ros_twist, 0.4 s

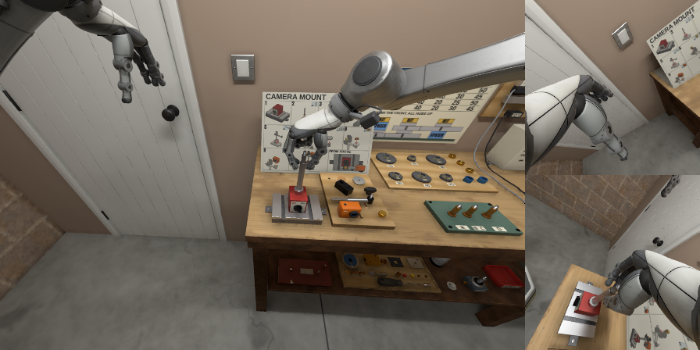R 555 -78 181, 0 -1 -100, 23 97 -1, 19, tips 16 33 133, 27 68 135, 7 67 134, -12 46 62. L 586 291 354, 0 0 -100, -100 0 0, 104, tips 9 10 133, 25 -112 135, 7 -113 135, -11 -113 131. Base. Camera 140 4 484, 77 4 -64, 5 -100 0

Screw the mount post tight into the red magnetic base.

right_twist: {linear: {x: 0.002, y: -0.001, z: -0.001}, angular: {x: 0.00, y: 0.00, z: 2.19}}
right_gripper: {position: 0.022}
right_thumb: {thumb_x: 0.002, thumb_y: 0.002, thumb_z: 0.003}
right_index: {index_x: 0.000, index_y: 0.000, index_z: 0.000}
right_middle: {middle_x: 0.000, middle_y: 0.003, middle_z: 0.002}
right_ring: {ring_x: 0.001, ring_y: -0.004, ring_z: 0.014}
left_twist: {linear: {x: 0.000, y: 0.001, z: 0.000}, angular: {x: 0.00, y: 0.00, z: 0.00}}
left_gripper: {position: 0.104}
left_thumb: {thumb_x: 0.000, thumb_y: 0.000, thumb_z: 0.000}
left_index: {index_x: 0.000, index_y: 0.000, index_z: 0.000}
left_middle: {middle_x: 0.000, middle_y: 0.000, middle_z: 0.000}
left_ring: {ring_x: 0.000, ring_y: 0.000, ring_z: 0.000}
cmd_vel: {linear: {x: 0.000, y: 0.000}, angular: {z: 0.000}}
